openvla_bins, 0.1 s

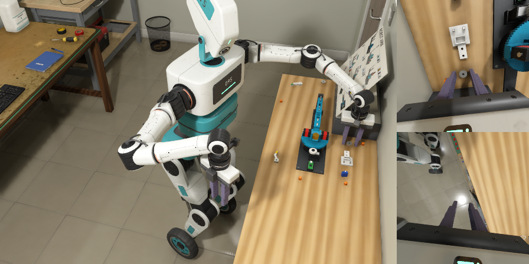R 72 220 1318, 4 74 67, 68 47 -57, 35. L 680 46 1765, 6 69 72, -96 -17 24, 42. Base. Camera 2110, -4 -74 -67

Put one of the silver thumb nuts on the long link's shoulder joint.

128 128 128 128 128 128 70 128 128 129 128 128 128 83 128 128 128
